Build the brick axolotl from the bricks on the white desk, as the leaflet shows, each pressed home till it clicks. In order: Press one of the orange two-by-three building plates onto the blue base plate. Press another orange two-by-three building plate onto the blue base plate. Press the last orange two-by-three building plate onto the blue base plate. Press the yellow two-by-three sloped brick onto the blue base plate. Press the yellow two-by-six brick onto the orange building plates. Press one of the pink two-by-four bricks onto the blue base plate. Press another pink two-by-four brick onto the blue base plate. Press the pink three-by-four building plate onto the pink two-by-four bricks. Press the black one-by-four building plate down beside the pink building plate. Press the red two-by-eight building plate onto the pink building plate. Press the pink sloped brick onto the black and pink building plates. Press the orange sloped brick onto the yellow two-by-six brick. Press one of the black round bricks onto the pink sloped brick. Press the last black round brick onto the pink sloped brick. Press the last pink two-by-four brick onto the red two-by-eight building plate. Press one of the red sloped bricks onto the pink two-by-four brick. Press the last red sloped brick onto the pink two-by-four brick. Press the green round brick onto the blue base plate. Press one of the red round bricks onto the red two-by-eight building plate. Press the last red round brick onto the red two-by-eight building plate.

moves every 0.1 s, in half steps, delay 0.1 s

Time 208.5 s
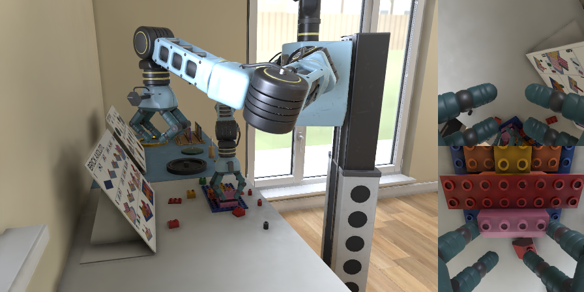C516 R511612506503599487597500523058t518465631i519539631m481516628r481483628e515540586 L470546429499600500410500543022t519519609i519481609m481481609r481519609e528516386

R502498500t500510499i500483498m500503501r500496501
Rt500508499i500486499m500508502r500492502
Rt500506499i500489499m500510502r500491502
Rt500505500i500490500m500509502r500492502
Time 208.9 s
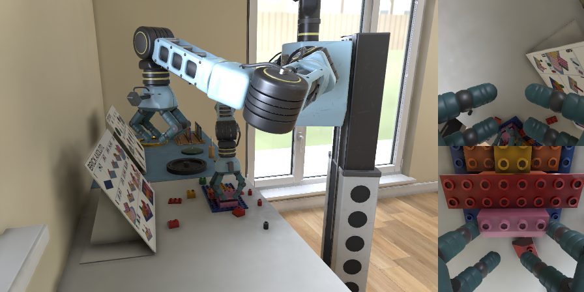C516 R511612506503599488597500523059t518465631i519540631m481520629r481478630e515540586 L470546429500600500410500543022t519519609i519481609m481481609r481519609e528516386

Ri500491499m500507501r500494501 L502498502
Rt500507499i500487499m500501500r500499500
Rt500511499i500481498m500493499r500506499
Rt500506499i500491499m500496499r500504499
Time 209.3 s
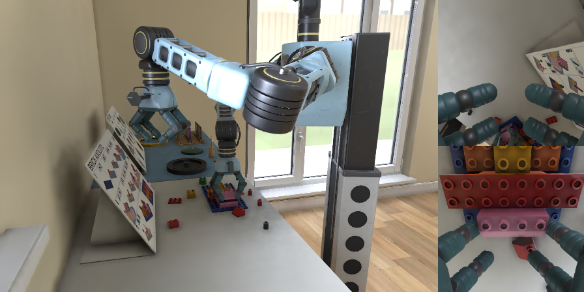C516 R511612506503599487597500523058t518465631i519539631m481524630r481475630e515540586 L470546429499600500410500543022t519519609i519481609m481481609r481519609e528516386

Rt500499500i500501500m500501500r500499500
Rt500497500i500503500m500506501r500494501
Rt500495500i500504500m500508501r500492501
Rt500490500i500510500m500519501r500482501
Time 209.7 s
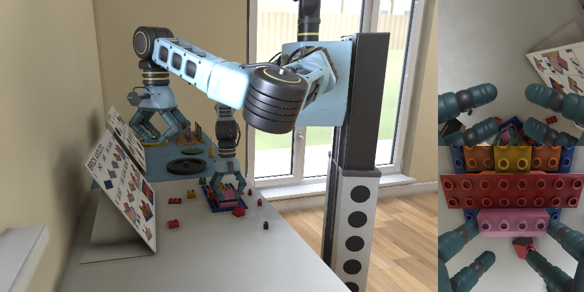C516 R511612506503599487597500523064t518462631i519542631m481526630r481473631e515540586 L470546429499600500410500543022t519519609i519481609m481481609r481519609e528516386

Rt500491500i500510500m500519501r500482501
Rt500495500i500504500
Ri500498500m500508500r500492500
hold
